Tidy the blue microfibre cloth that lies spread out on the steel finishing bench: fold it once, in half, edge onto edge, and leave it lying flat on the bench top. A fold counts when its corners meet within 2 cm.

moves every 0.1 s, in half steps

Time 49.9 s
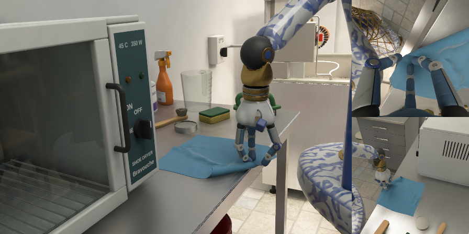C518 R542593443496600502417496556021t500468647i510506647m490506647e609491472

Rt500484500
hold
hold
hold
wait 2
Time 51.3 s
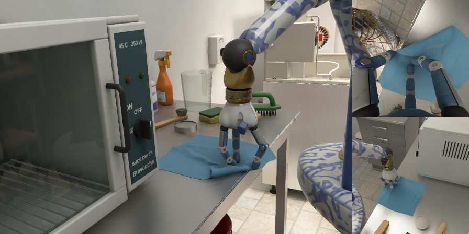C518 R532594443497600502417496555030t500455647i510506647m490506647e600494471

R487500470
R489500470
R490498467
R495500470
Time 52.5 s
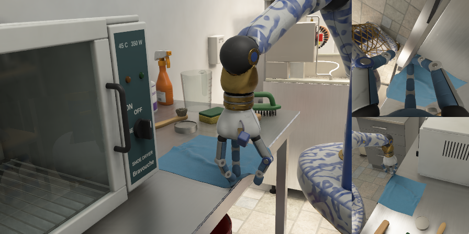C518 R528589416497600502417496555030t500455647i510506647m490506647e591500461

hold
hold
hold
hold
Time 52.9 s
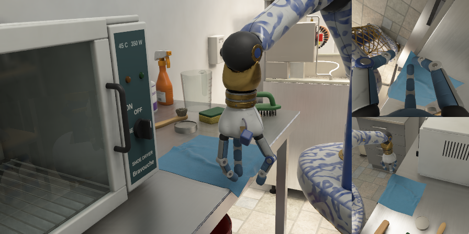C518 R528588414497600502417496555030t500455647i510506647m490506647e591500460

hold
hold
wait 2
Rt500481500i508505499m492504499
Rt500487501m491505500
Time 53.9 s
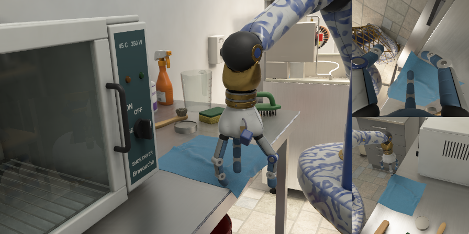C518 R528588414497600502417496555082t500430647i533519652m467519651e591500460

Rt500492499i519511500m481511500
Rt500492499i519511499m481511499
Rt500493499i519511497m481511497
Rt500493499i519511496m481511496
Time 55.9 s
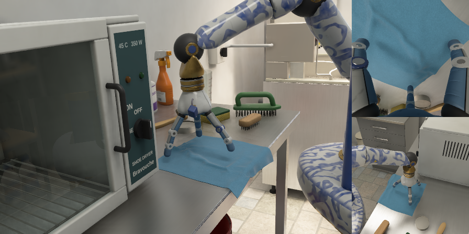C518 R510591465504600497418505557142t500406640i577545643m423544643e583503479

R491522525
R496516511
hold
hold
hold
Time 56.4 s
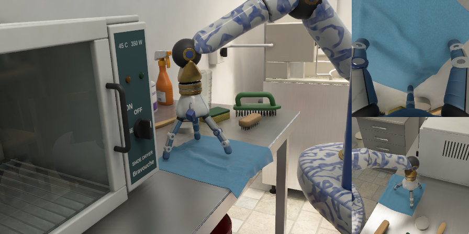C518 R509594467504600497418506557142t500406640i577545643m423544643e582504481

hold
hold
R500504500
R500506500502502500500
R500506500
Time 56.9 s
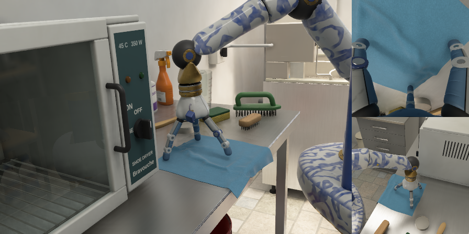C518 R509595467505600497418505557142t500406640i577545643m423544643e582504481

R502506500
hold
R500504498
R496504499500498500500
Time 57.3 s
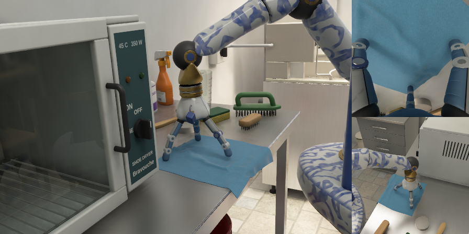C518 R509596467504600498418505558142t500406640i578545643m422545643e582504480

R491502498
R489502496500496498500
R487504495500494498500
R485504495500494498500
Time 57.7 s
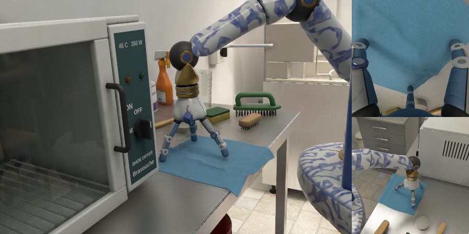C518 R507596466504600498417505555142t500406640i578545643m422545643e580505480

R485504495500494498500
R487504495
R489504496500496500500
R491504496
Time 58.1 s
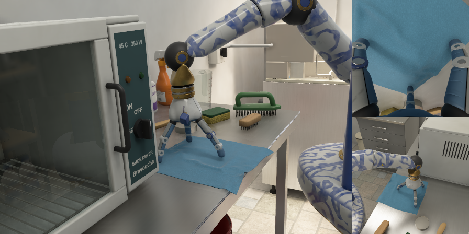C518 R504596465504600498415504552142t500406640i578545643m422545643e577507480

R493502497500498498500
R496502499
hold
hold
R500494500
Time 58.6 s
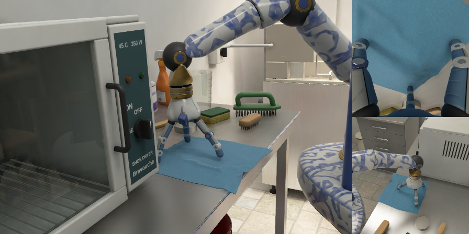C518 R503596465504600498415505552142t500406640i578545643m422545642e576508480

R503486497
R514476491500500502500
R529466481504500507500
R550464466507500511500
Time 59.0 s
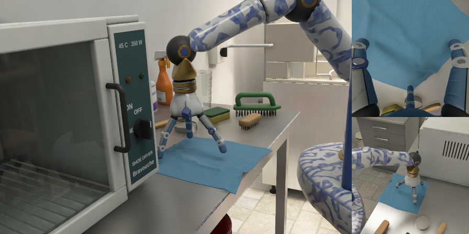C518 R506591463502600499415502552142t500406640i578545643m423545643e581504479

R567470454507500511500
R576482448507502513500
R580490445509502512500
R580498445509500512500
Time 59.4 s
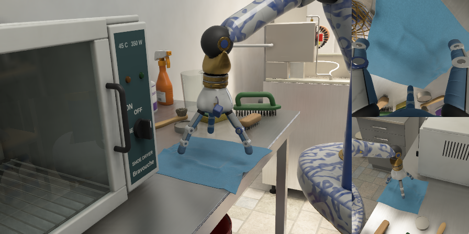C518 R521587452492600505415490552142t500406640i578545643m423545643e598495474

R580506447509500510500
R571510453507502511500
R557512460506502509500
R543514472503500505500
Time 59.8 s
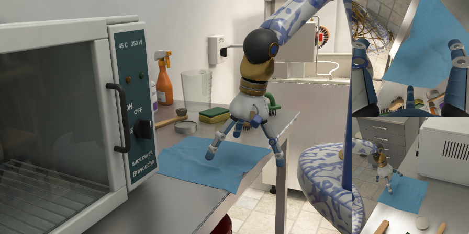C518 R536588442483598511417480552142t500406640i578545643m423545643e610491470

R530512481503500503500
R516506490
hold
hold
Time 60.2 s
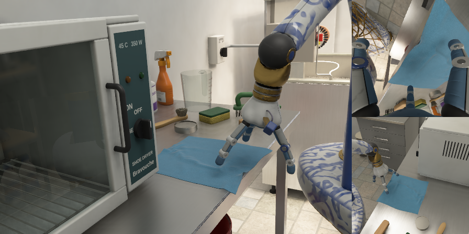C518 R540590439481597512418478552142t500406640i578545643m423545643e612490470

hold
R500500500t500502501
Rt500511505
Rt500511505
Rt500527510
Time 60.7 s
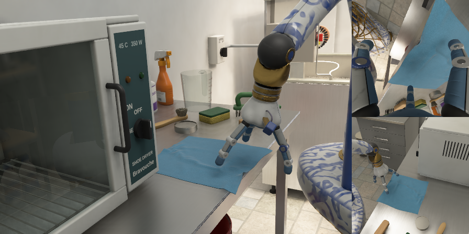C518 R540590439481598512417478552142t500414644i578545643m423545643e612490470

Rt500527509
Rt500528507
Rt500527504
Rt500520501
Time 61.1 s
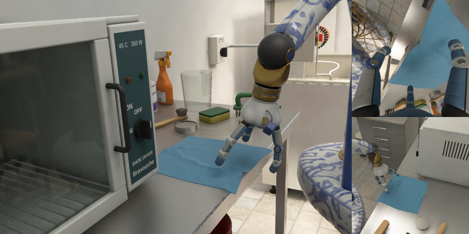C518 R540590439481598512417478552138t500448654i578545643m423545643e612490470

Rt500515500
Rt500509499
Rt500508498
R500500500t500507498
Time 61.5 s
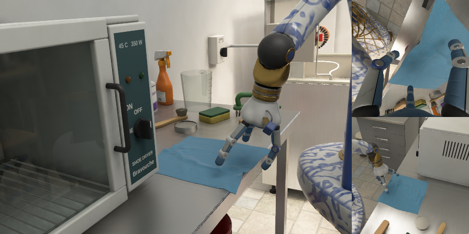C518 R540590439481598512417478552127t500465653i578545643m423545643e612490470

R500502500t500507497
R500512500t500507497
R502524500498500498500t500507497
R502528502t500507496
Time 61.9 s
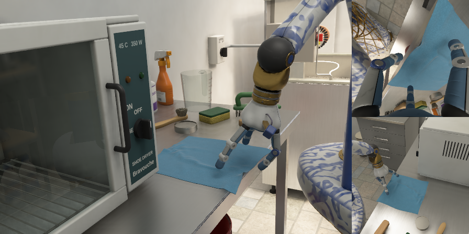C518 R540593439482598511417479552121t500474650i578545643m423545643e610491469

R500526502t500506496
R500518500t500505497
R500512500
hold
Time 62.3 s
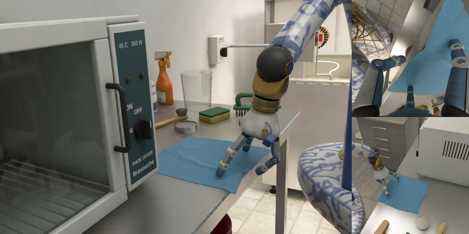C518 R540597439482598511417479552116t500481646i578545643m423545643e608491469

hold
Rt500499500
hold
R500500500
R500504500
R500506500
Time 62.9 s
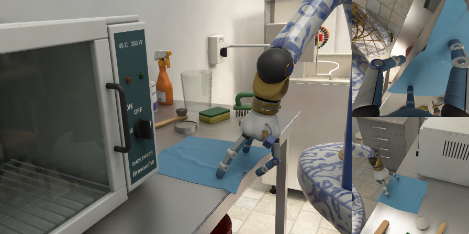C518 R540598439482598511417479552117t500480646i578545643m423545643e608491469

R500506500
R500506500
R500504500
R502502500500500498500
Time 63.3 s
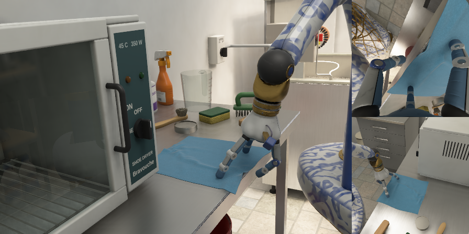C518 R540599439482598511417479552118t500480646i578546643m422546642e608491469

R503502497
R503502497
R505504497
hold
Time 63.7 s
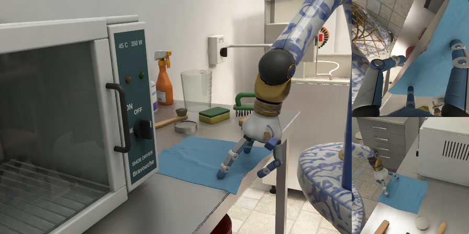C518 R541599438482598511417479552119t500480646i579547642m422546642e608491469

R504502499
R502502500
hold
hold
Rt500510500i505502497m494502497
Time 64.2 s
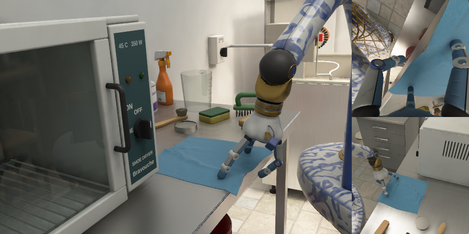C518 R541599438482598511417479552119t500480646i579547642m421546642e608491469

hold
hold
Rt500502500
hold
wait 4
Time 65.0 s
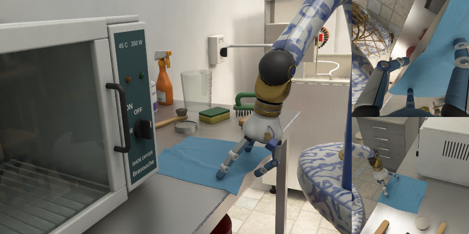C518 R541599438483598511417480552120t500489646i583549639m416548639e608491469

R500502502506500507500
R500504502509502512500
R498504502506502509500
R493502506503500505500
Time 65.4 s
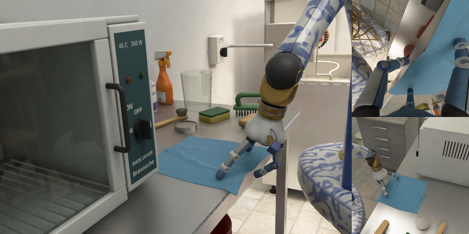C518 R541600439477596515419473552120t500489646i583548639m416548639e608491468

R491498504500498502500
R495492503498500498500
R497488503497500495500
R498484502497500495500
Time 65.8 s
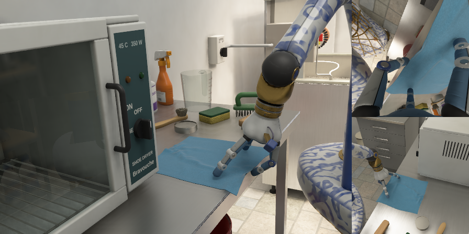C518 R540599440478596514419473552120t500489646i583548639m416548639e608491468

R498484500497500495500
R496484501497500497500
R495486503497500497500
R495488505
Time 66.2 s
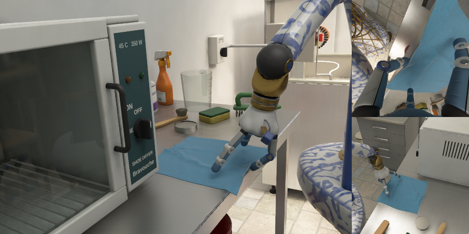C518 R539595440481597512418478552120t500489646i583548639m416548639e609491469

R495490503500500498500
R497494503
R498498502500500498500
R498498502
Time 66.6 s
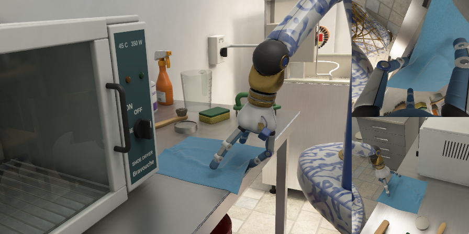C518 R538594441482598511417479552120t500489646i583548639m416548639e609491470

hold
hold
Ri495497503m505497503
Ri490494505m510495505
Ri483490509m515491508
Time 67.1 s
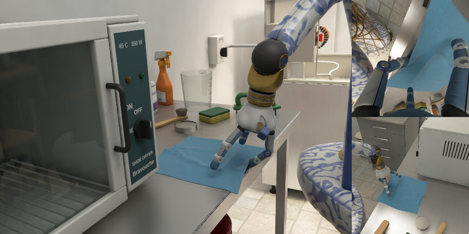C518 R538594441483598511417479552114t500489646i579546642m420546642e609491470

Ri482489508m518490508
Ri481489507m519489507
Ri481489505m519489505
Rt500499501i481489504m519489504
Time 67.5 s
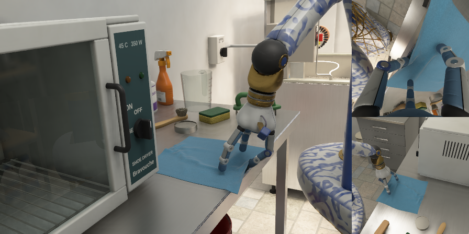C518 R538594441483598511417479552080t500489646i557533651m442534650e609491470

Ri481489502m519489502
Ri481489500m519489500
Ri481489499m519489499
Ri481489497m519489497
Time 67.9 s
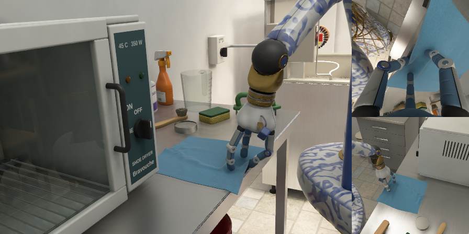C518 R538594441483598511417479552046t500488647i534520652m464520652e609491470

Ri482489496m518490496
Ri500500497m501500497
Ri489493496m513493497
Rm510494498
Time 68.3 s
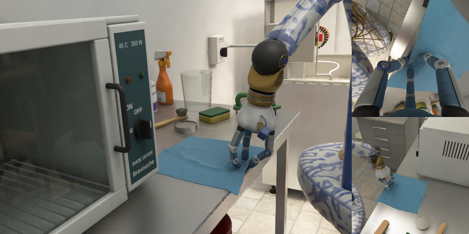C518 R538594441483598511417479552027t500488647i522513649m477514649e609491470

hold
hold
hold
Ri499500500
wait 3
